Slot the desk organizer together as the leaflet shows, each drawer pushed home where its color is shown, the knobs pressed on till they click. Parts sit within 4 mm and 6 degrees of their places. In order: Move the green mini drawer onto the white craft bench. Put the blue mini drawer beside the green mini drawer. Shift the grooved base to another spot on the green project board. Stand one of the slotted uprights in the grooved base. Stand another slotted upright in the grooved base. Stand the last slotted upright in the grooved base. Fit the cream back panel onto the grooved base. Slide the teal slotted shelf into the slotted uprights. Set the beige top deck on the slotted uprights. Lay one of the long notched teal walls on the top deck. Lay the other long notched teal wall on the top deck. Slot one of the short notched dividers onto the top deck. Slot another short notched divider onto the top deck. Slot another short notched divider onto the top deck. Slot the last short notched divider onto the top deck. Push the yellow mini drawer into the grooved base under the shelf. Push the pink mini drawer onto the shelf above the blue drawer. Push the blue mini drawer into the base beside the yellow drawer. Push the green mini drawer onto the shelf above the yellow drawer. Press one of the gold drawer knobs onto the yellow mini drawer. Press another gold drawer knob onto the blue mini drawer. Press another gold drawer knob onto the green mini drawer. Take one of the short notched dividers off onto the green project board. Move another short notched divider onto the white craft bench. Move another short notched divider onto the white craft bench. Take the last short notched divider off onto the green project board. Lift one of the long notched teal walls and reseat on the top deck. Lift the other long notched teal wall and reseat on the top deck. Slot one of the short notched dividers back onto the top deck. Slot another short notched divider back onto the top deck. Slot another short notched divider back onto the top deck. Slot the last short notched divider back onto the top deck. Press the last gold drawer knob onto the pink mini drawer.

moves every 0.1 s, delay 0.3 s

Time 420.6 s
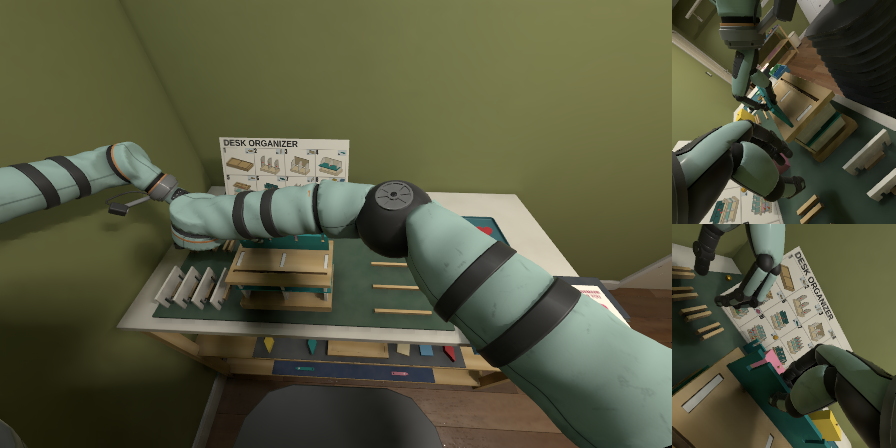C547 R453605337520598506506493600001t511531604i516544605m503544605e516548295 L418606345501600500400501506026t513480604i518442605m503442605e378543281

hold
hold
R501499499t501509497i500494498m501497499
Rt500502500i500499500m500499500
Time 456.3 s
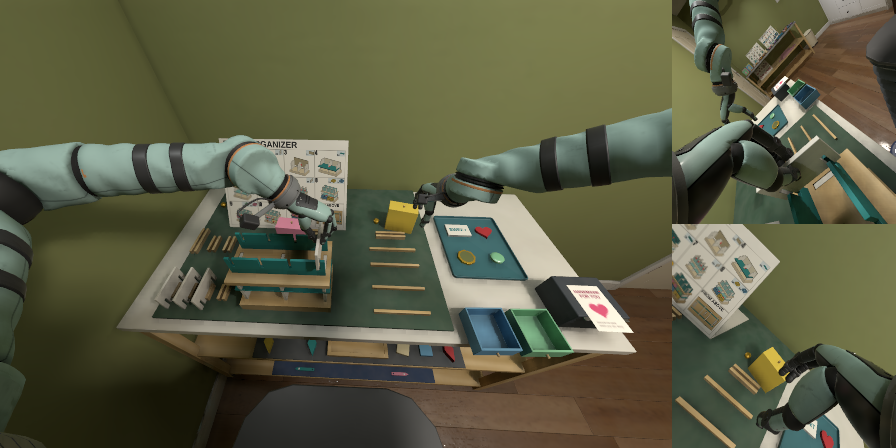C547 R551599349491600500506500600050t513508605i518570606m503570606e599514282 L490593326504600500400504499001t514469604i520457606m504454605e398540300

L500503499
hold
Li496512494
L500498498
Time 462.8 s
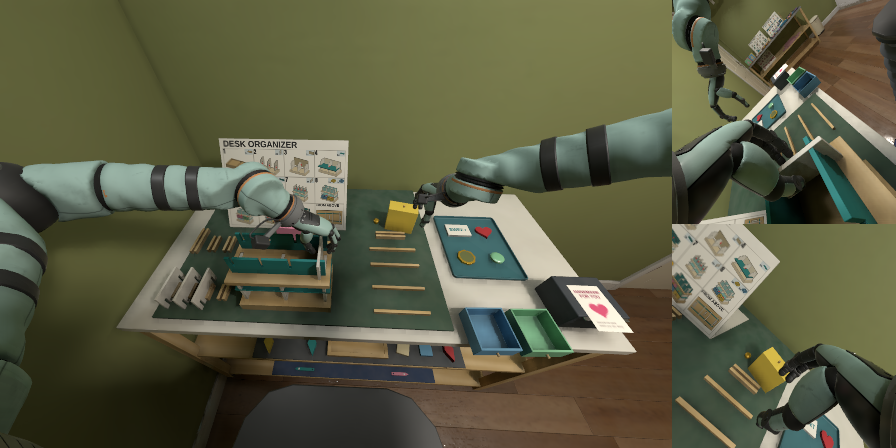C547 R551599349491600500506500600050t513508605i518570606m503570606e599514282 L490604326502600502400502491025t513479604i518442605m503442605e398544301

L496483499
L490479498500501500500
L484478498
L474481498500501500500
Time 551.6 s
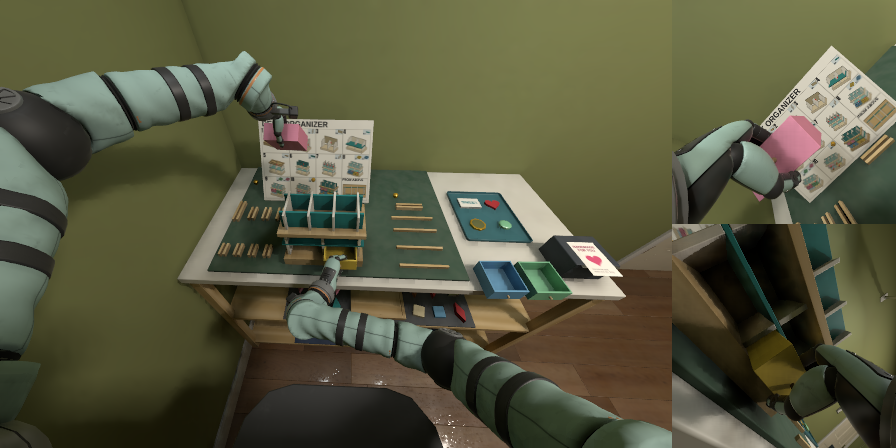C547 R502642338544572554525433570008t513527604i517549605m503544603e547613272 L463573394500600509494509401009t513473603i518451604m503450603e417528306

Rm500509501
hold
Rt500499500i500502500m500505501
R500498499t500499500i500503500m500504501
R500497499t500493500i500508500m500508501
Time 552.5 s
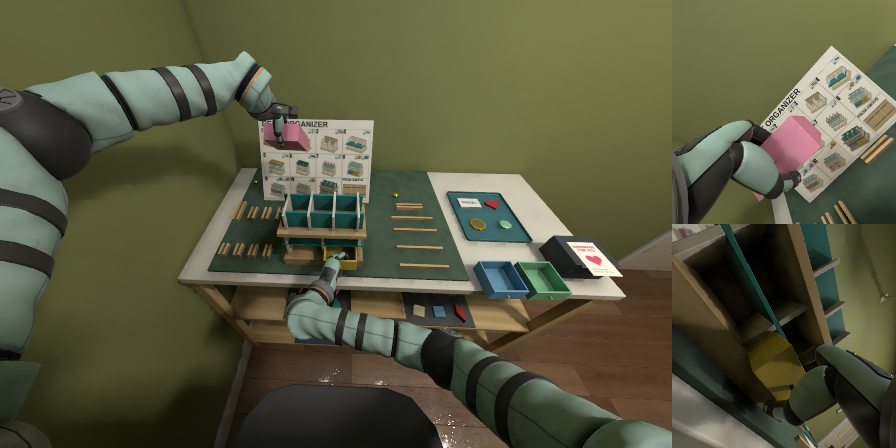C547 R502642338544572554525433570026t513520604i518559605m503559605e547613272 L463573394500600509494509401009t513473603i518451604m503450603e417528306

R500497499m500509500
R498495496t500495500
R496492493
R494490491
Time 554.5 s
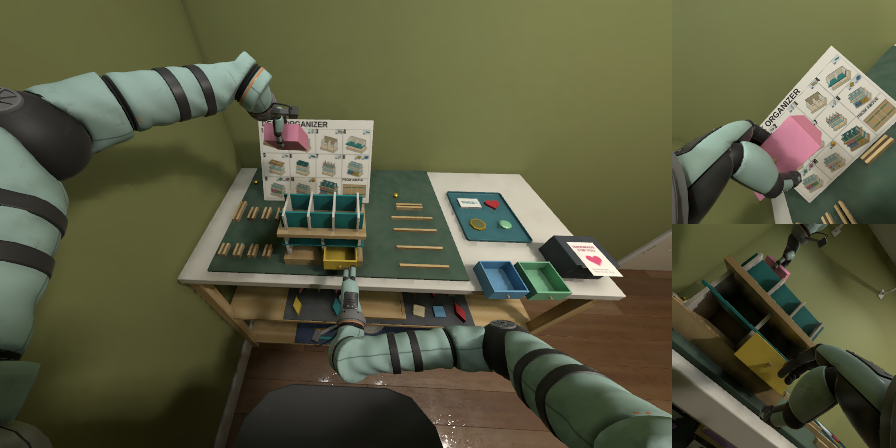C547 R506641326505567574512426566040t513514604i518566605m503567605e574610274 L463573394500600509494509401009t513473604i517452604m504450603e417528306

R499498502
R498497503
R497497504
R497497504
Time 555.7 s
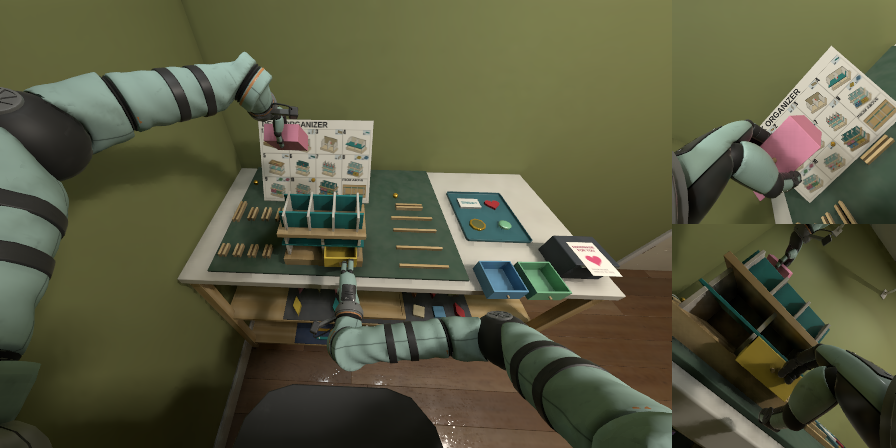C547 R505641331504567575512426566044t513511604i518567605m503568605e572608277 L463573394500600509494509401009t513473604i517452604m504450603e417528307

R501498504
R501498505 Lt502490497i500503499m500501500
R501499505
R500498505
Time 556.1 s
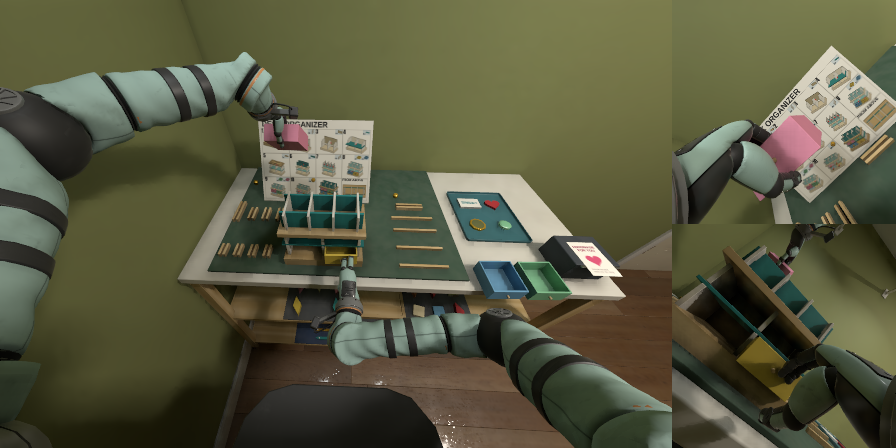C547 R505641334504567574512426566044t513511604i518567605m503568605e572607278 L463573394500600509494509401009t513473604i517452604m504450603e417528307

R500498504
R501498504
R501498505
R501498505
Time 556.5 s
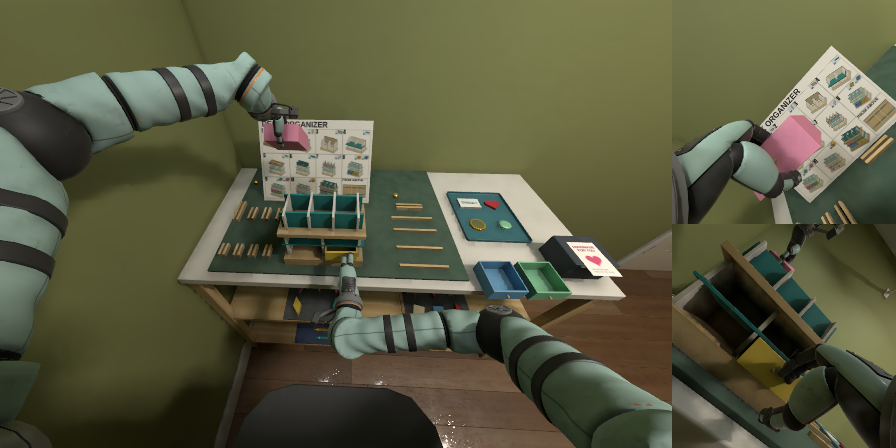C547 R505641336504567574512426566044t513511604i518567605m503568605e571606279 L463573394500600509494509401009t513473603i517451604m504450603e417528307

R500499504
R500499504
R500498504
R501498503
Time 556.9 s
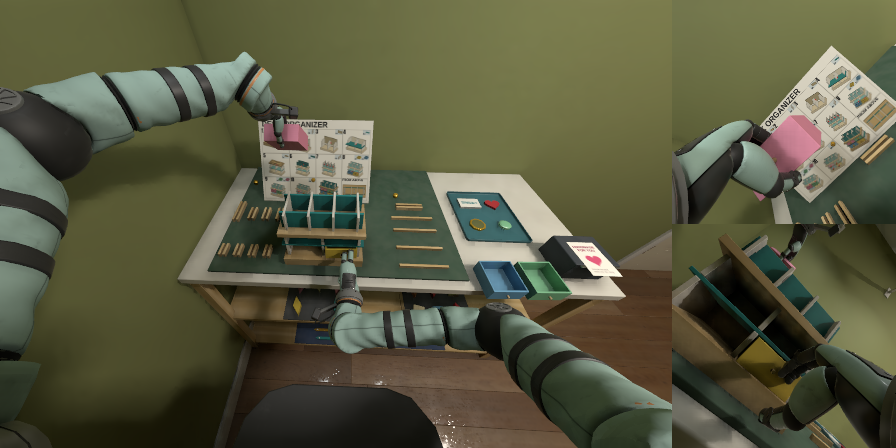C547 R505641339504567574512426566044t513511604i518567605m503568605e571606280 L463573394500600509494509401009t513473603i517451604m504450603e417528307

R501498502
R500498502
R500499502
R500499503
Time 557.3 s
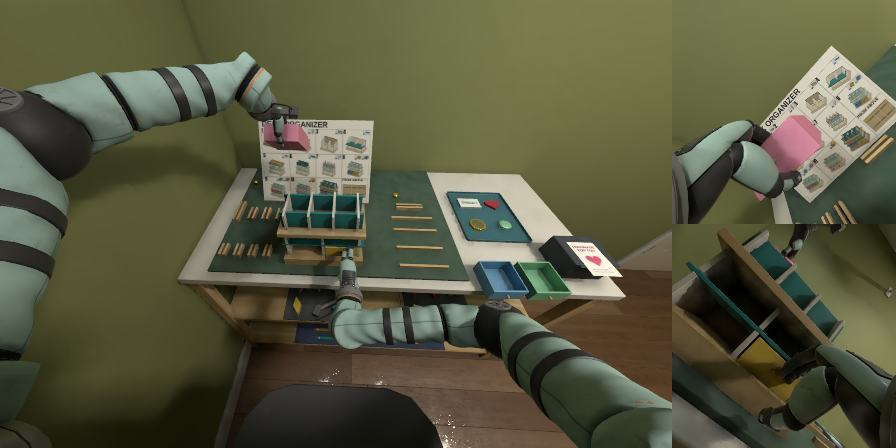C547 R505641340504567574512426566044t513511604i518567605m503568605e571605281 L463573394500600509494509401009t513473603i517451604m504450603e417528307

R501499504i500502500
R501499499
hold
Ri500503500
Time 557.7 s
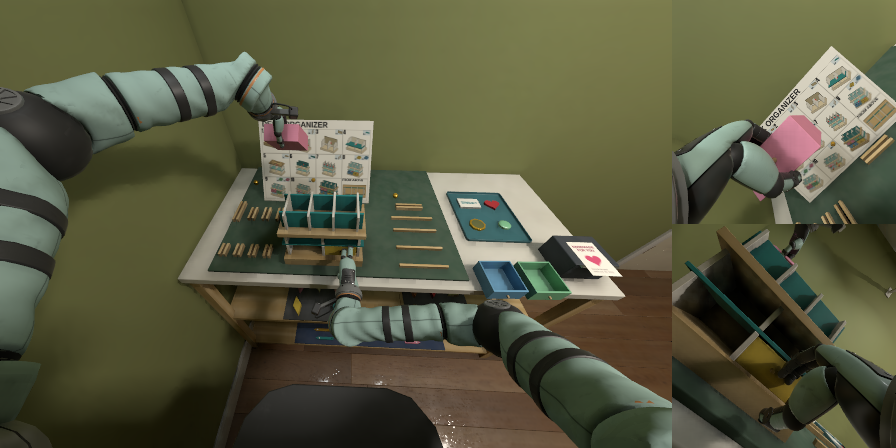C547 R505641342504566575512425566042t513511604i517565605m503566605e571605282 L463573394500600509494509401009t513473603i517451604m504450603e417528307

hold
hold
Rm500501500
R501499498
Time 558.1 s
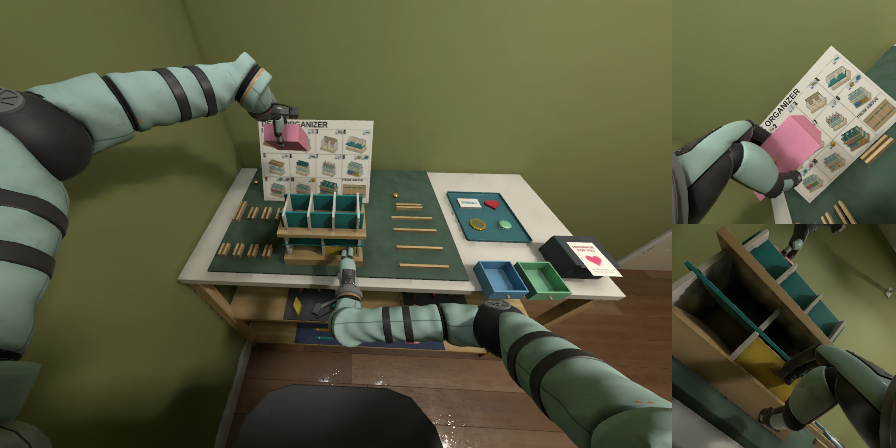C547 R505641341504566575512426566043t513511604i518567605m503567605e571605281 L463573394500600509494509401009t513473603i517451604m504450603e417528307

R501499496
R502498492
R503498487i501500500
R504498483i500499500
R507497479
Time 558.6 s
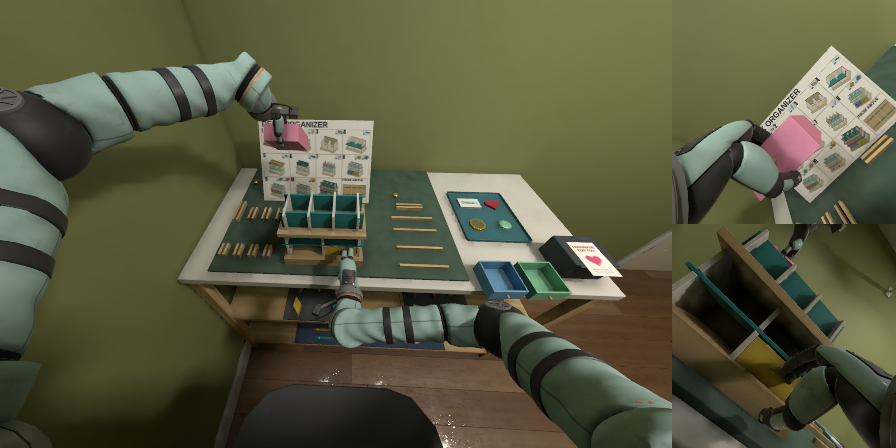C547 R505641341504567574512426566045t513511604i518569605m503568605e571605281 L463573394500600509494509401009t513473603i517451604m504450603e417528307

R512496477t500497500i500501500m500502500
R519497478e519501491
R526496481500499499500t500495500i500505500m500505500e526496492
R533496481t500496500e533493490
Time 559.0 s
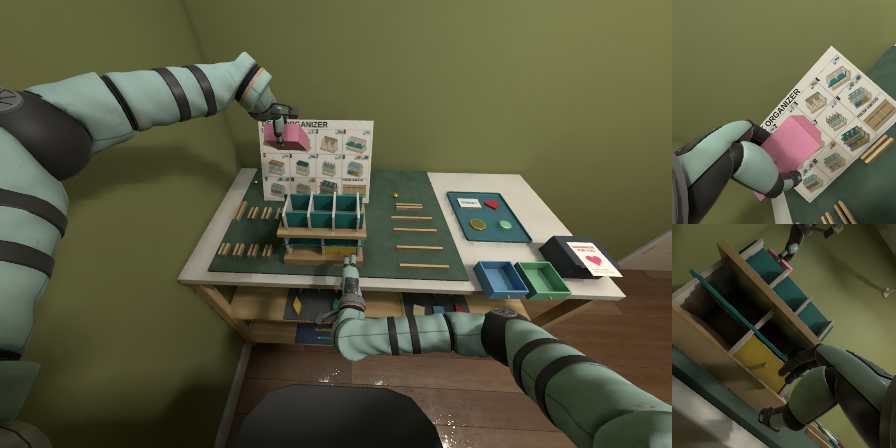C547 R507641335504567574512426566045t513511604i518569605m503568605e574607277 L463573394500600509494509401009t513473603i517451604m504450603e417528306

R538496482500499499500t500496500i500504500m500504500e536490489
R542496484500499499500t500495500i500504500m500505500e539485488
R545496485500499499500t500495500i500504500e539481488
R546497488t500495500i500504500m500504500e538476489
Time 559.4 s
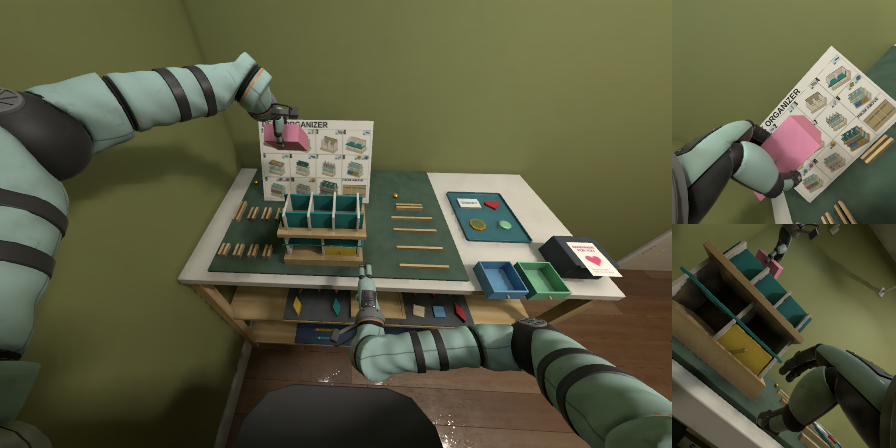C547 R518639325503567574510426567053t512507604i518572605m503572605e586606273 L463573394500600509494509401009t513473603i517451604m504450603e417528307

R546497490500499499500t500496500i500504500m500503500
R546497493
R546498494500500499500
R546498494500500499500
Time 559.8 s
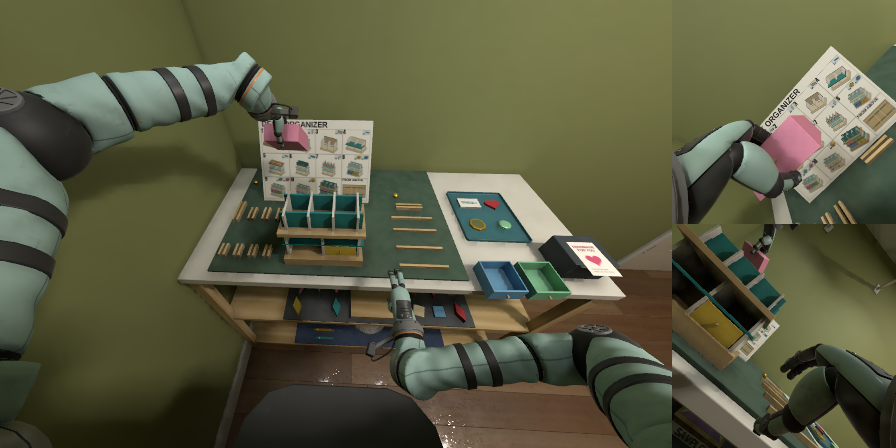C547 R537638318502568574508426567063t512501604i518577605m503577605e603598267 L463573394500600509494509401009t513473603i517451604m504450603e417528307

R546498495500499499500e524467489
R546499495499499499500e521467489
R546499495499500499500e518470487
R546498494500500499500e515472485
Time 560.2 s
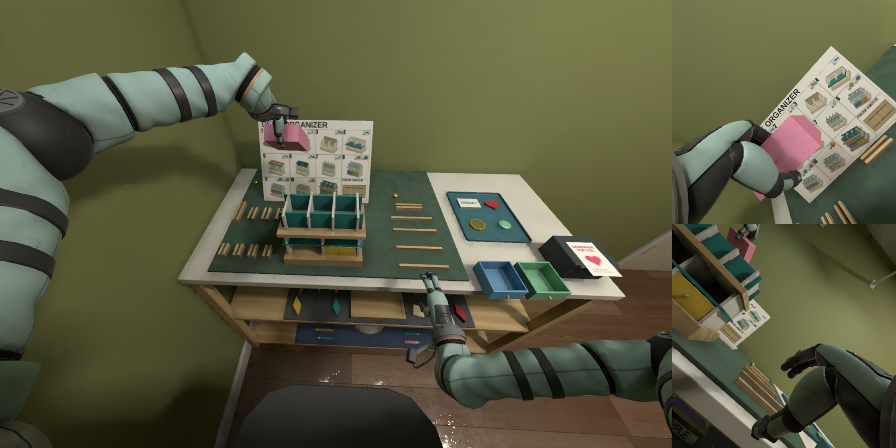C547 R557637315502568574507427568068t512499604i518580605m503579605e617585260 L463573394500600509494509401009t513473603i517451604m504450603e417528307

R546498493500499499500
R547498492500499499500
R546498493
R544499495500500499500
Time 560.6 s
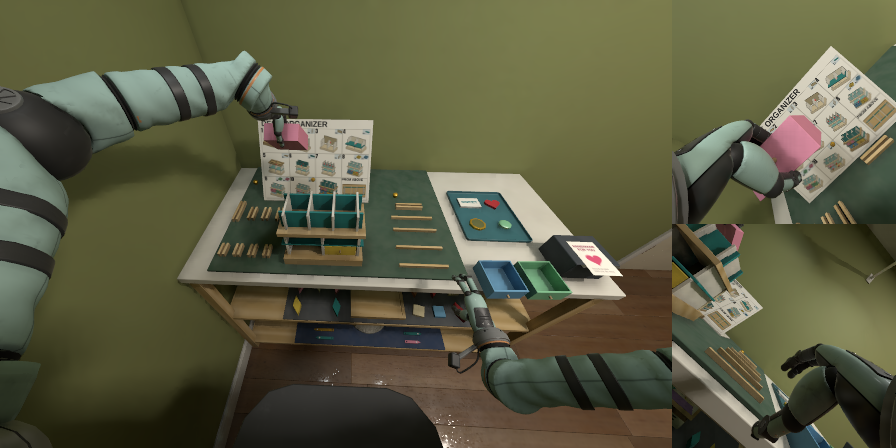C547 R578637312502568573505427568068t512499604i518580605m503579605e625570254 L463573394500600509494509401009t513473603i517451604m504450603e417528307

R540501498499499499500 Lt501490497m499500501
R535503501
R528504504500500499500
R522505506e499501505
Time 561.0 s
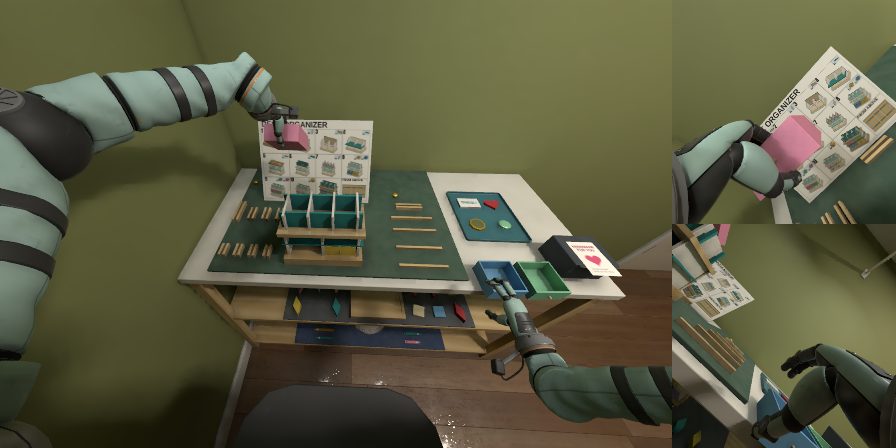C547 R598637310501569573503427568068t512499604i518580605m503579605e629561246 L463573394500600509494509401009t513473603i517451604m504450603e417528307

R516505507e498503507
R511505507e498504506
R507503505
R504502502
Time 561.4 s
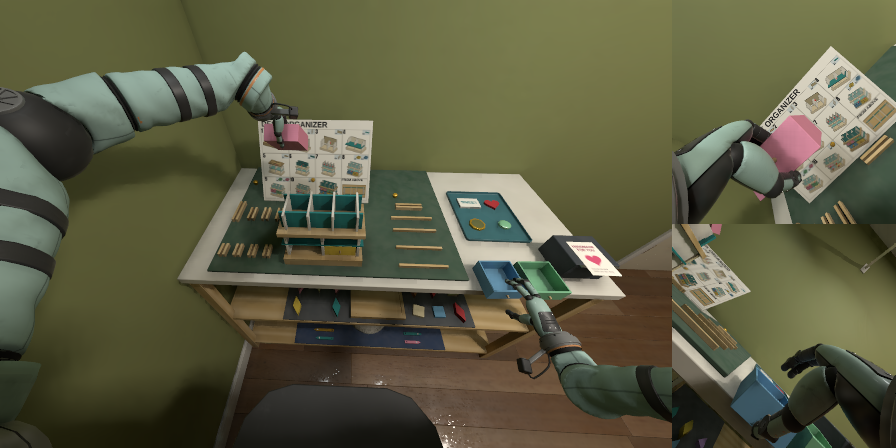C547 R610640311501569572502428569068t512499604i518580605m503579605e629559246 L463573394500600509494509401010t513473603i517451604m503449604e417528307

R502500501
hold
hold
hold
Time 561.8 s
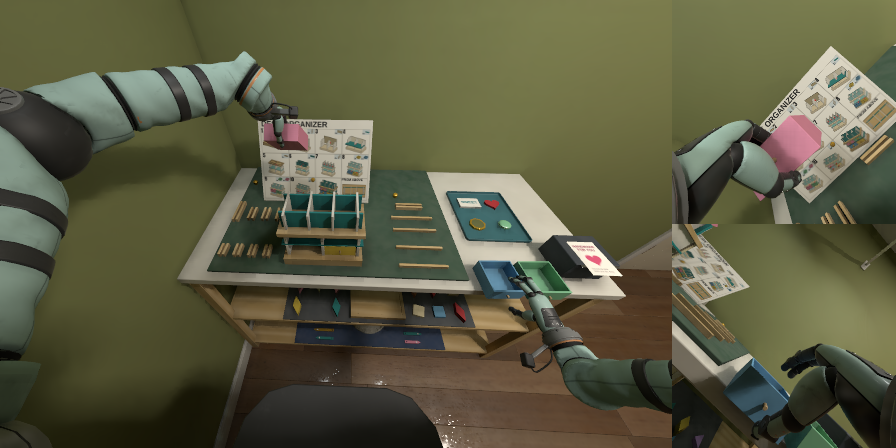C547 R616642314501569572502428569068t512499604i518580605m503579605e629560247 L463573394500600509494509401010t513473603i517451604m503449604e417528307

Lt500490497m500502499
hold
hold
hold
R499504505
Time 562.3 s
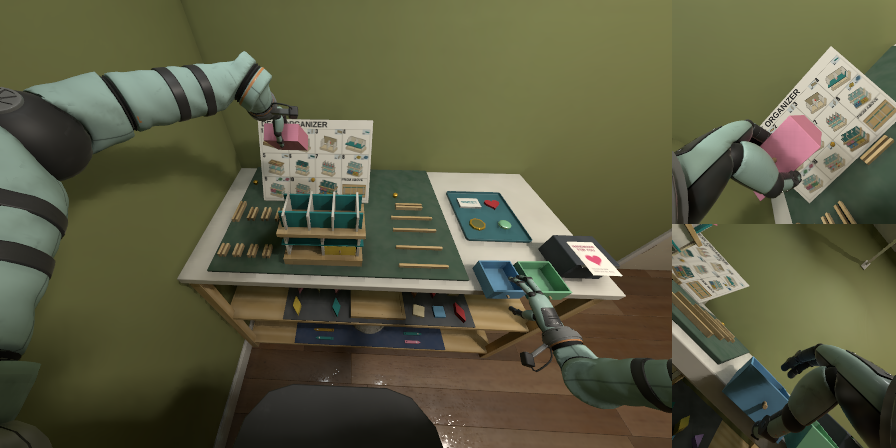C547 R616642314501569572502428569068t512499604i518580605m503579605e629560247 L463573394500600509494509401010t513473603i517451604m503449604e417528307

R499509510
R499511513
R500511513
R499510511
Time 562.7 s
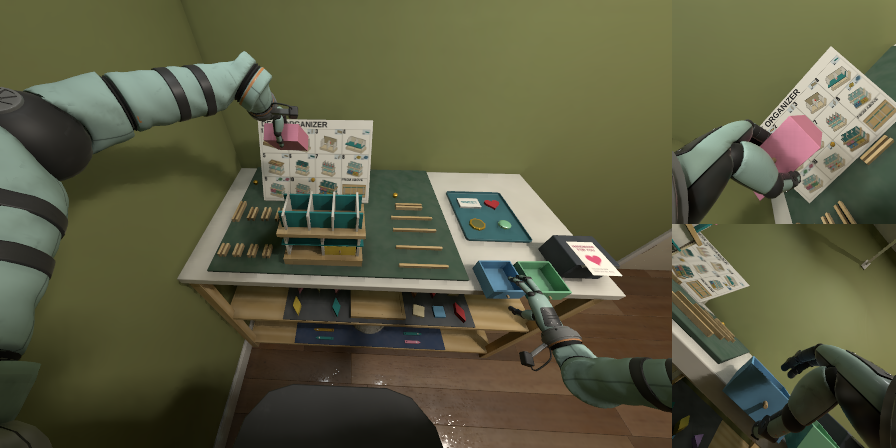C547 R616643315501569572502428569068t512499604i518580605m503579605e629561248 L463573394500600509494509401010t512473603i517451604m503449603e417528307

R499507508500500499500t500503500i500498500m500497500
R499504503t500505500i500495500m500495500
R499502498t500507500i500493500m500493500
R499501496t500511500i500489500m500489500
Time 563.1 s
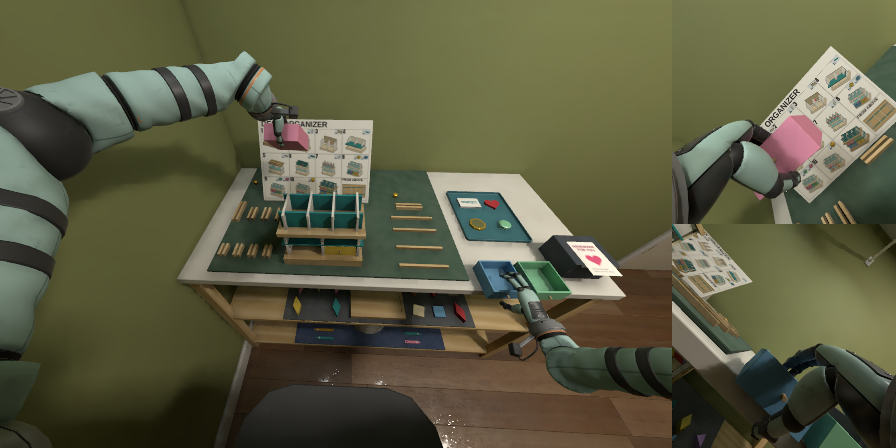C547 R616649321501569572502428569068t512499604i518580605m503579605e626567252 L463573394500600509494509401010t512473603i517451604m503449603e417528307

R499500495t500503500i500499500m500499500
R499500496t501508500i500496500m500498500
R499500496t500503500i500496500m500496500
R499500497t500508500i500490500m500489500
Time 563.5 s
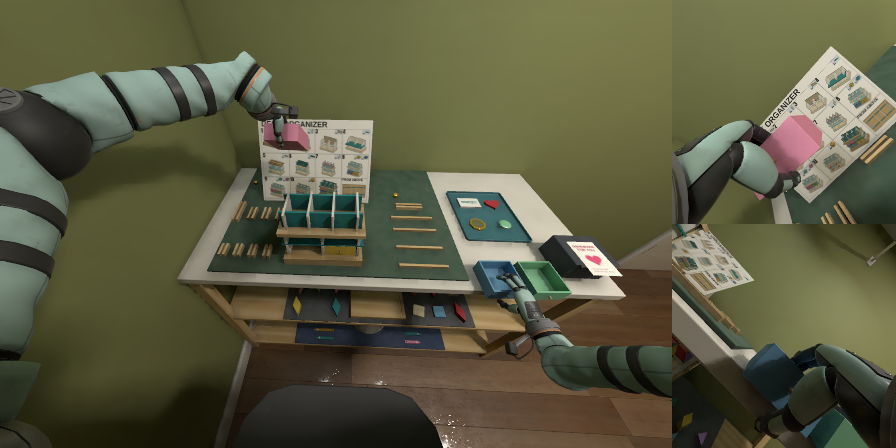C547 R616651321502569572501428569053t512506604i518572605m503571605e626569253 L463573394500600509494509401010t512473603i517451604m503449603e417528307

R499500498t500511500i500488500m500488500
R499499498t500501500i500499500m500499500
Rt500506499i500496499m500498499
Rt500502500i500496500m500496500
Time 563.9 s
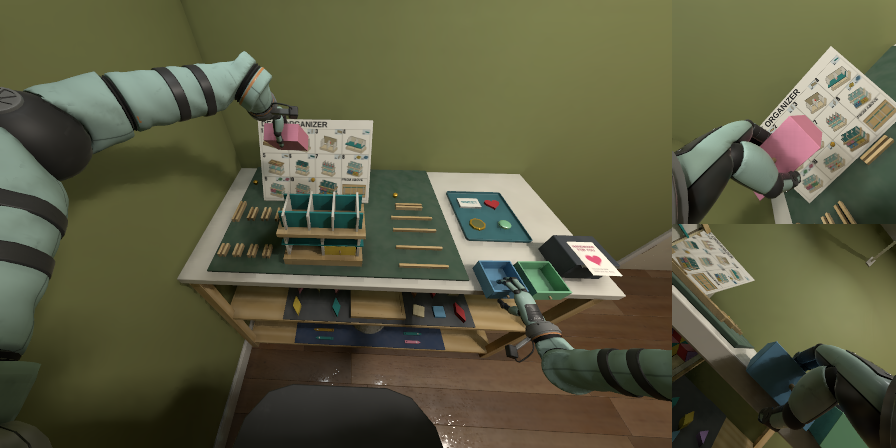C547 R616652320502569572501428569041t513512605i518566606m503566606e626570252 L463573394500600509494509401010t512473603i517451604m503449603e417528307

Rt500504500
Rt500503500i500495500m500495500 Lt502491497i500502500m500503499
Rt500504500i500496500m500496500
R499497499t500504500i500497500
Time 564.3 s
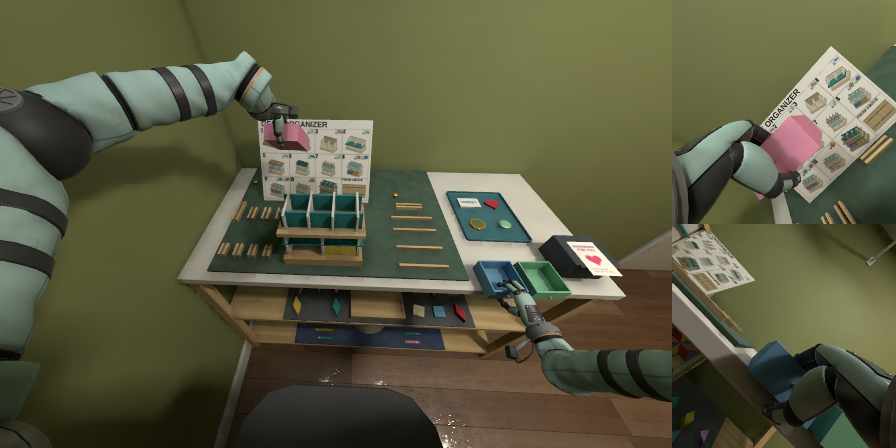C547 R616652320502569572501428569028t513519604i518559605m503560605e626570252 L463573394500600509494509401010t512473603i517451604m503449603e417528307

Rt500501500m500499500
Rt500505499i500496499m500498499
Rt501509498i499493498m500496499
Rt501510497i499493498m500496499
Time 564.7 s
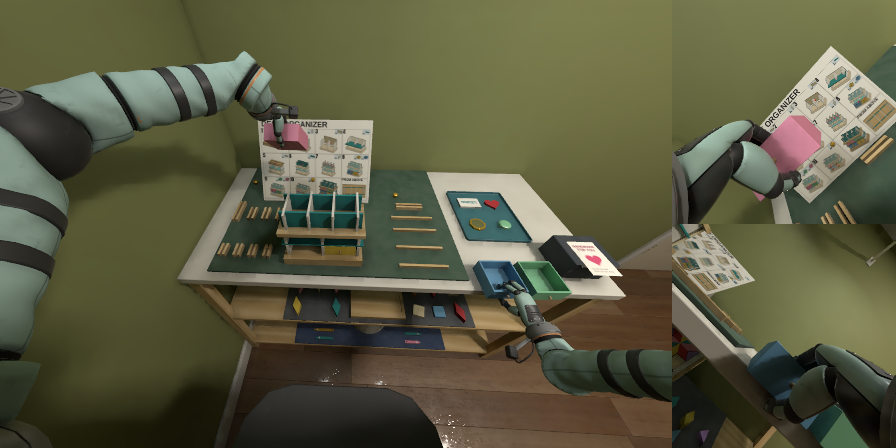C547 R616652320502569572501428569019t513523604i518554606m503554605e626570252 L463573394500600509494509401010t513473603i517451605m503449603e417528307

Rt501510497
Ri500496499m500498499
Rt500511497i500495499m500497499
R499497499
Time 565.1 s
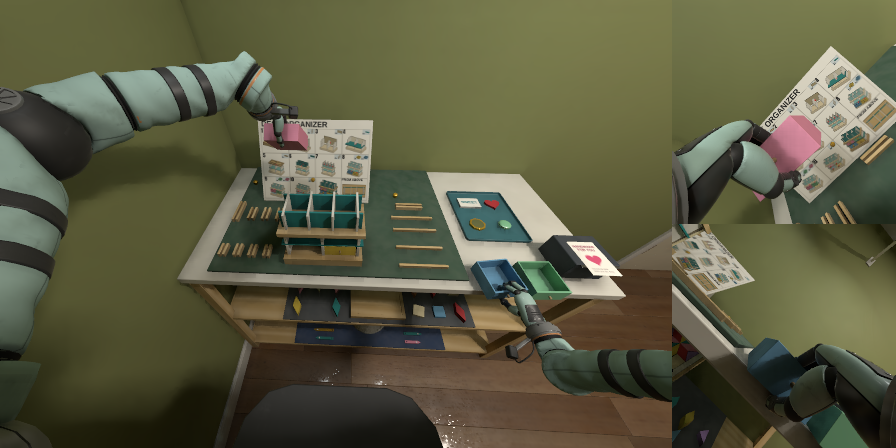C547 R616652320502569572501428569011t513527604i517549604m503551605e626570252 L463573394500600509494509401010t513473603i517451605m503450603e417528307

R499496500
Rt501511497
R499498499
hold
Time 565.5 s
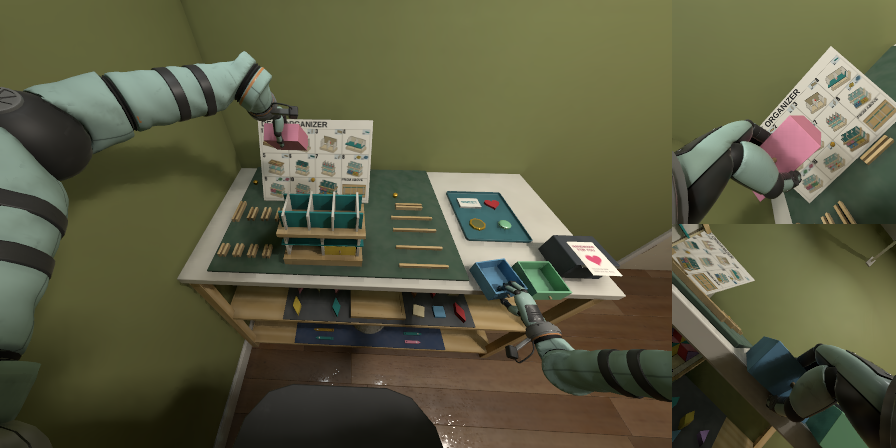C547 R616652320502569572501428569010t513527604i517548604m503550604e626569252 L463573394500600509494509401010t513473603i517451605m503450603e417528307

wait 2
R499495498
R498492498
R496489498
R494487497
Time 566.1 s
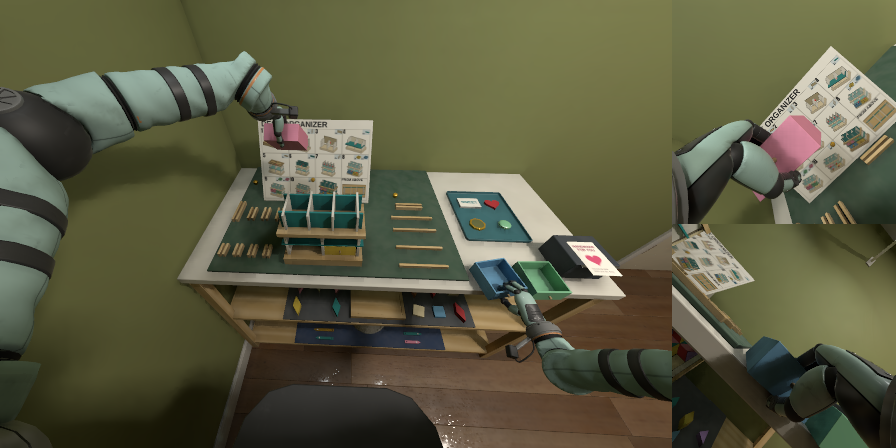C547 R616651320502569572501428569010t512526604i517548604m503550604e626569252 L463573394500600509494509401010t513473603i517451605m503450603e417528307

R489485496500501500500
R482484496500502500500
R474484496500503500500e500493502
R467485496500504501500e499496505 Lt500491498i500504499
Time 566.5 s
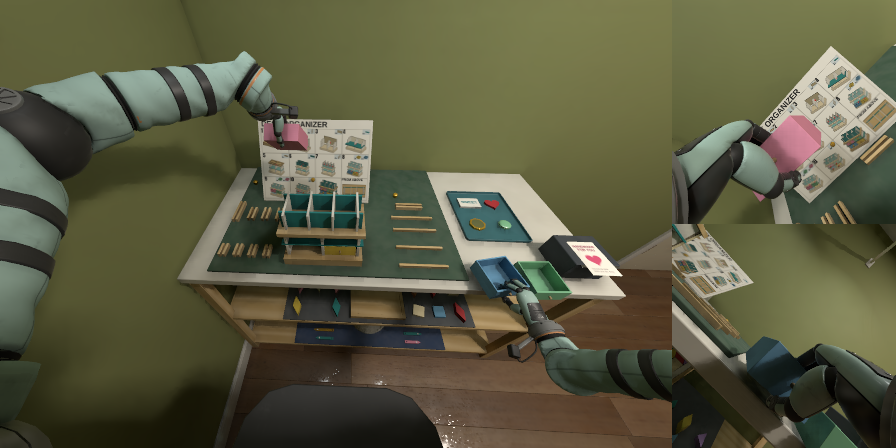C547 R614647319502569572502428569010t512526604i517548604m503550604e627566251 L463573394500600509494509401010t513473603i517451605m503450603e417528307

R461486497500504501500
R457489498500504500500
R455491499500504500500
R455493499500503501500
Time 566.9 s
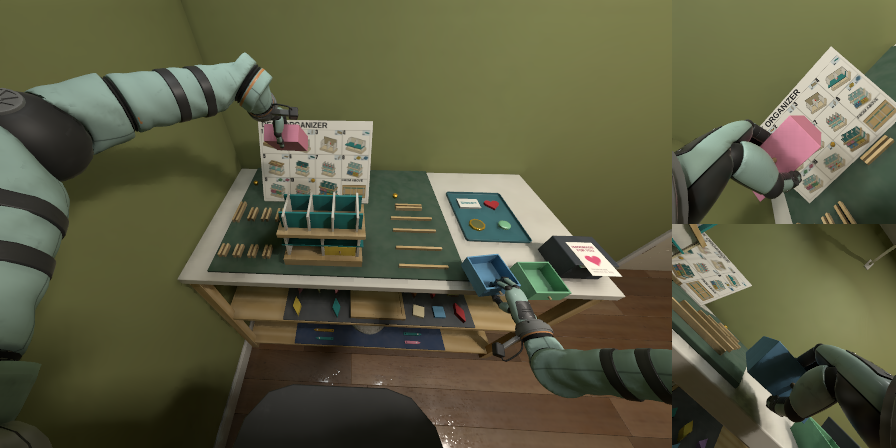C547 R602641318506570571506428570010t512526604i517548604m503550604e627563251 L463573394500600509494509401010t513473603i518451605m503450603e417528307

R455495499500502500500
R454497499500502500500e484526518
R453499499500502500500e481528519
R454500499500502500500e478531516
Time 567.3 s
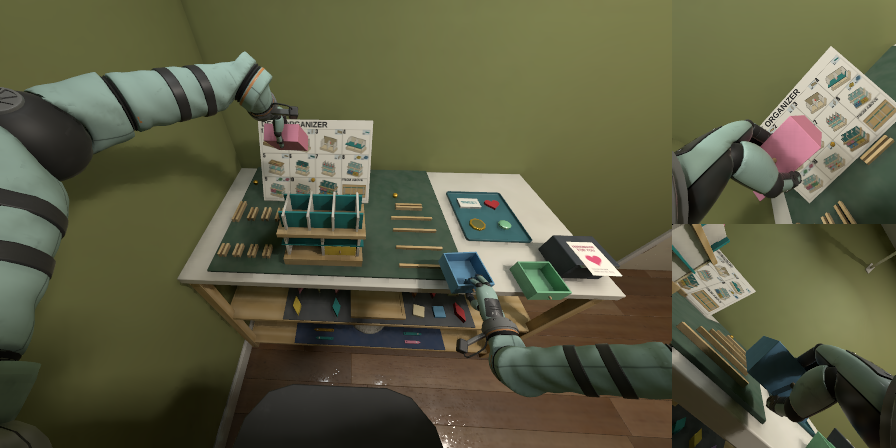C547 R583638318509570570510429570010t512526604i517548604m503550604e625569255 L463573394500600509494509401010t512473604i518451605m503449603e417528307

R454499500e476531515
R455498501500501501500e474531514
R456498500500502501500e471531512
R456498499500502500500e468530510
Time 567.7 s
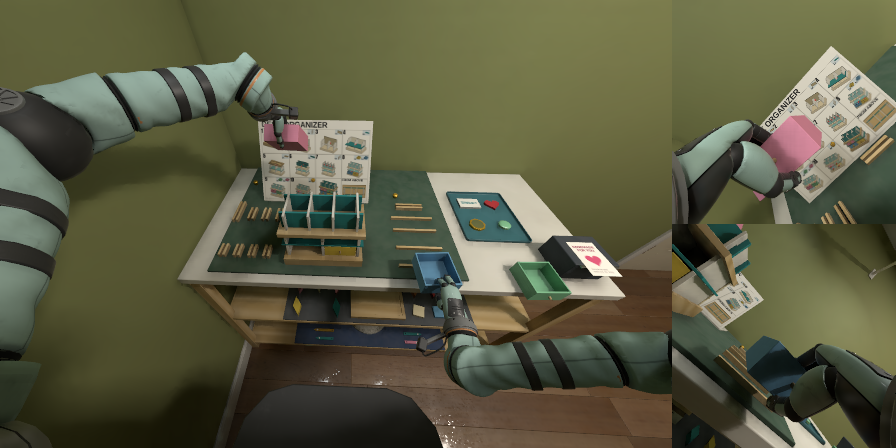C547 R563639318512571570513429569010t512527604i517548604m503550604e617582262 L463573394500600509494509401010t512473604i518451605m503449603e417528307

R456498499500502500500e466529508
R456498499e464528507
R456498499500501500500e463525506
R457499499t502512497i500497499m500497499e461523504
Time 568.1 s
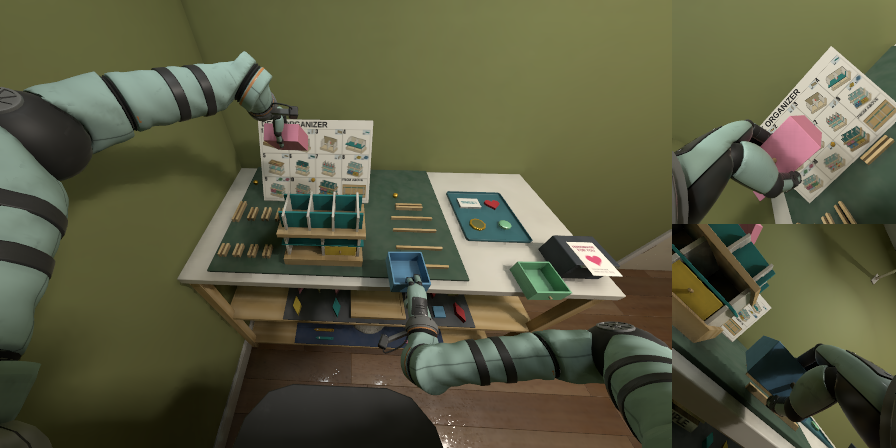C547 R544639319514571569515430569010t512527604i517548604m503550604e605595267 L463573394500600509494509401010t512473604i518451605m503449603e417528307

R458499499e462519503
R459499500e462515504
R460500501e462511504
R460500501e461509504
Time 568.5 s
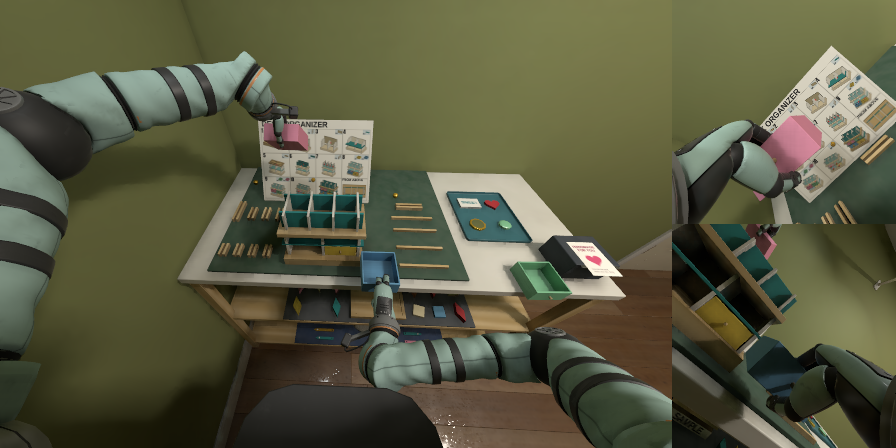C547 R525639320515571569516430569010t513527604i517548604m503550604e589607269 L463573394500600509494509401010t512473604i518451605m503449603e417528307

R460499500e460506504
R459499500500500501500e460504504
R459499500e459501503
R461500500e461499502
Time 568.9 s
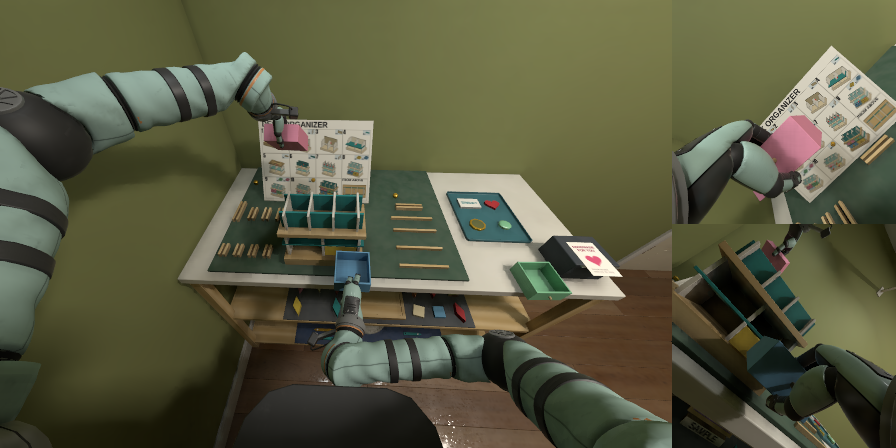C547 R507640321515571569516430569010t513527604i517548604m503550604e572613271 L463573394500600509494509401010t512473604i518451605m503449603e417528307

R462500500e462497501
R464499499e463495500
R470499499e469494500
R476499499
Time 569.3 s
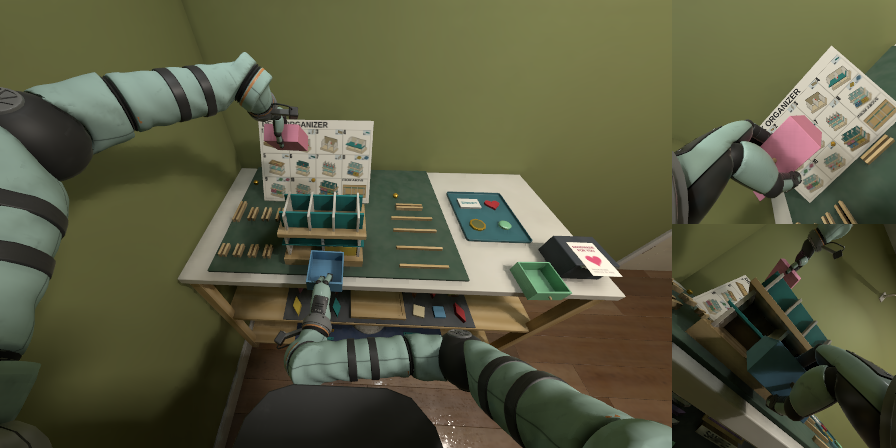C547 R489640322516571569517430569010t513527604i517548604m503550604e554614271 L463573394500600509494509401010t512473604i518451605m503449603e417528307

R483499499
R490499499
hold
R500498499
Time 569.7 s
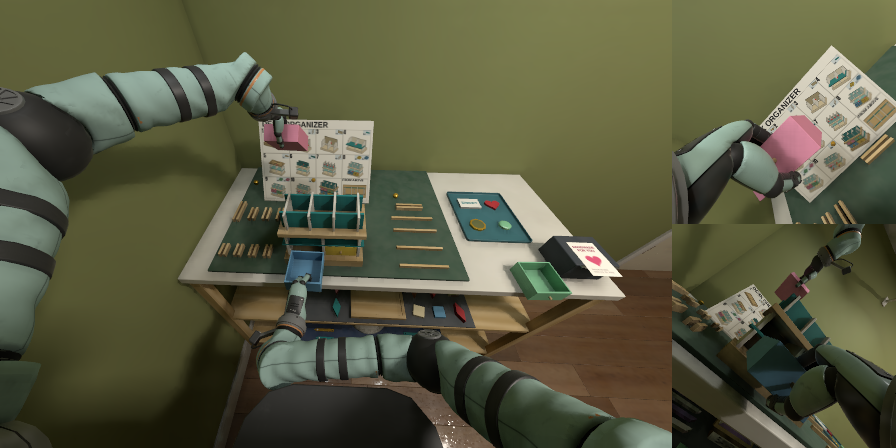C547 R476641322516571569517430569010t513527604i517548604m503549604e540612271 L464573394500600509494509401010t512473604i518451605m503449603e418528307

hold
hold
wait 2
R502498499
R503498499
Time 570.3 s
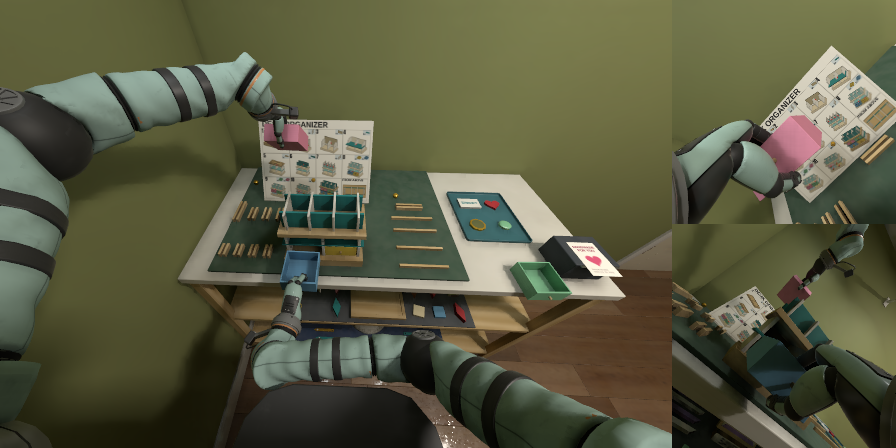C547 R474641323515571569517430569010t513527604i517548604m503549604e537612271 L464573394500600509494509401010t512473604i518451605m503449603e417528307

hold
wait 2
R501499501500500499500
R502499504
R502500506500499499500e500494508
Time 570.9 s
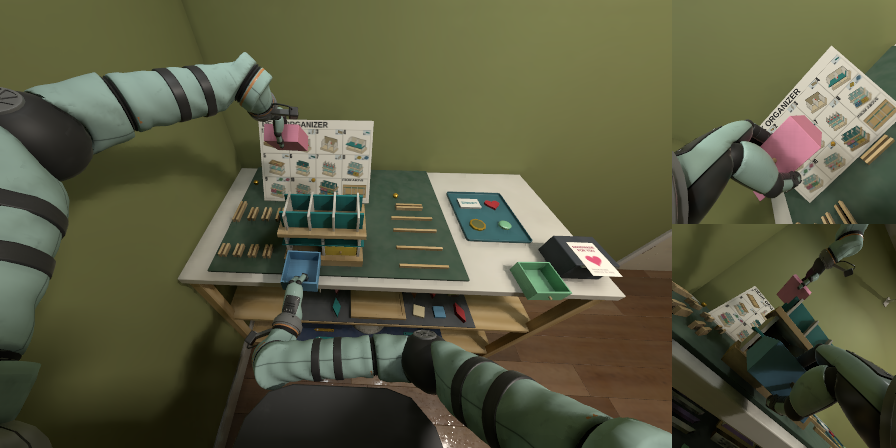C547 R474641323515571569517430569010t513527604i517548604m503549604e537612271 L464573394500600509494509401010t512473604i518451605m503449603e417528307

R502500507499499499500e500492511
R502499507e499492510
R502499506499500499500e499493509
hold
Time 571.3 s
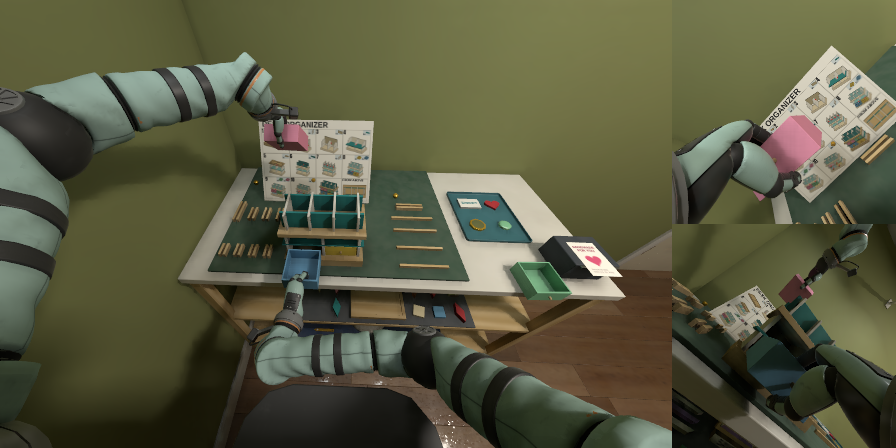C547 R475641325516571568515430570010t513527604i517548604m503549604e537611272 L464573394500600509494509401010t512473604i518451605m503449603e417528307

hold
hold
R501498500
R501499501
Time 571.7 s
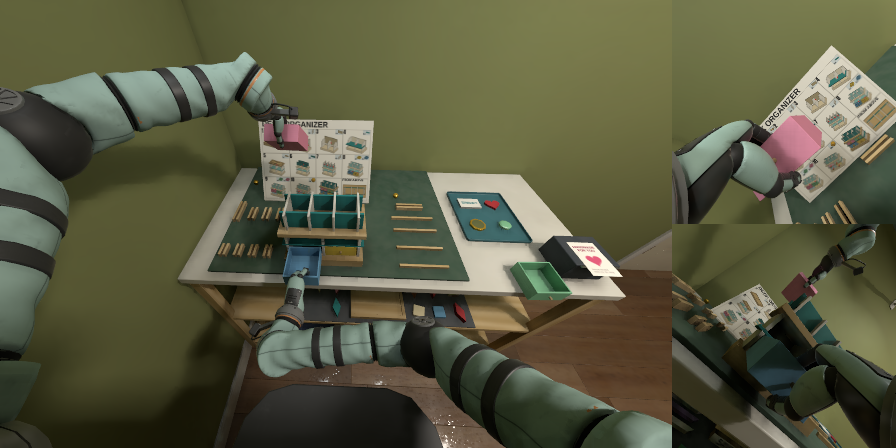C547 R475642327516572567514431571010t513527604i517548604m503549604e537608275 L464573394500600509494509401010t512473604i518451605m503449603e417528307

R501499502
R501499503
R501499503
R502499504t500512496
R502499504
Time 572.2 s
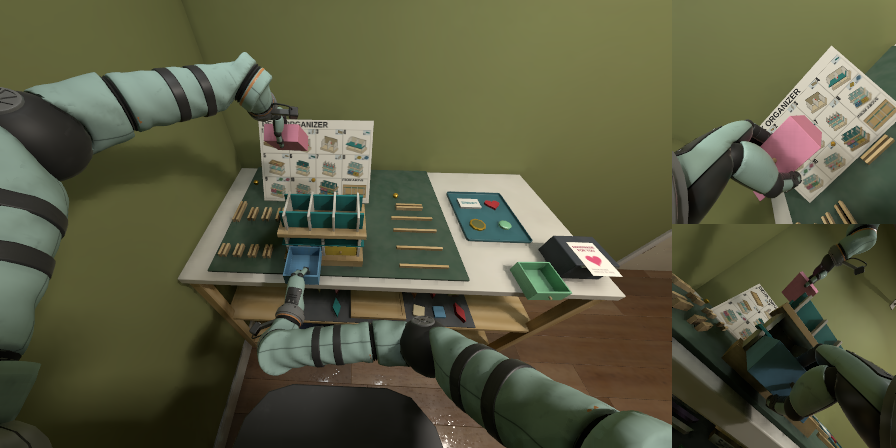C547 R475642328516572567514431571010t513527604i517548604m503549604e537608276 L464573394500600509494509401010t512473604i518451605m503449603e417528307

R501499504
R501499505
R501498505
R501498505
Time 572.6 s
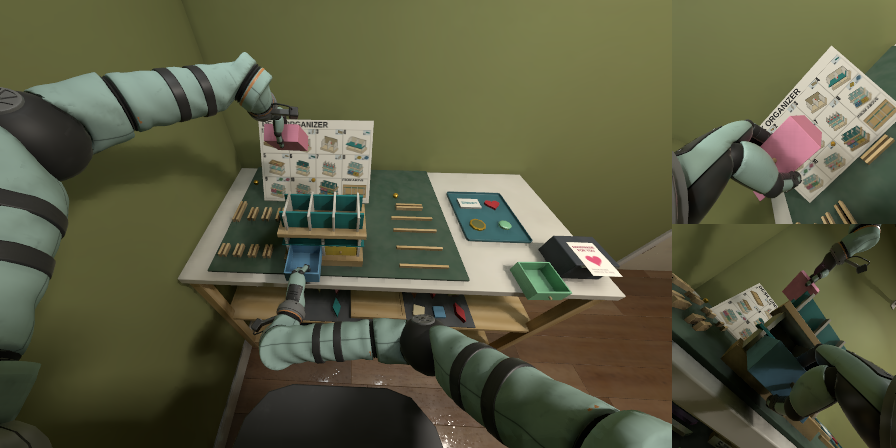C547 R475642330516572568514431571010t513527604i517549604m503549604e537608276 L464573394500600509494509401010t512473604i518451605m503449603e417528307

R502498505
R502498504
R501498504
R501499504
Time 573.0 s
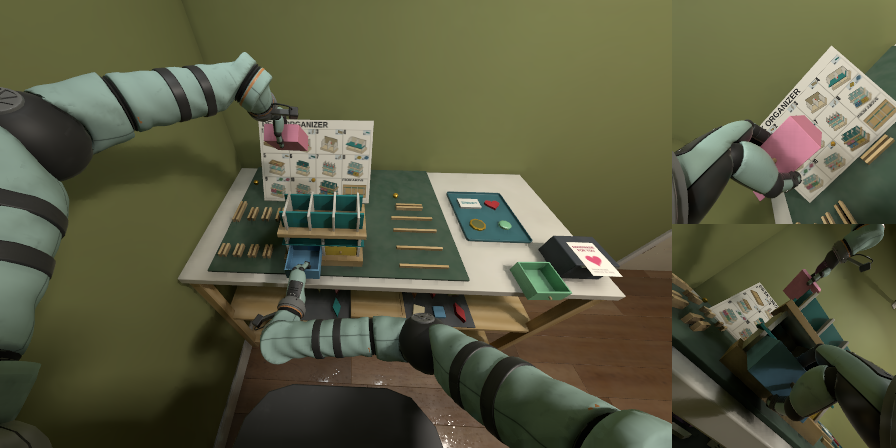C547 R475642333516572568515431570010t513527604i517549604m503550604e537607277 L464573394500600509494509401010t512473604i518451605m503449603e417528307

R501499504e498495505
R501498505e498493507
R501498506e498493507
R501498505e498494506
